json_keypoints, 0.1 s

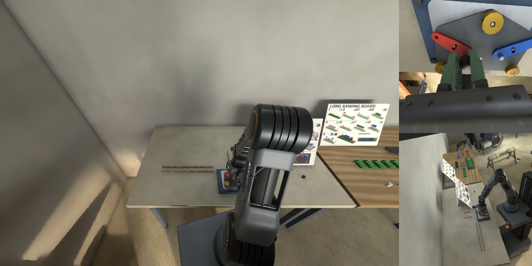R 342 -137 952, 0 0 -100, -2 -100 0, 17. Base. Camera 20 145 1615, 71 -19 -68, -26 -97 0
{"arm": {"points": [341.7, -136.5, 1071.8, 342.3, -118.3, 951.7, 341.7, -155.4, 951.8]}, "base": [0.0, 0.0, 0.000]}

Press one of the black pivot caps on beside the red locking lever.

{"arm": {"points": [341.7, -136.4, 1071.7, 342.2, -126.7, 951.7, 341.8, -146.9, 951.8]}}
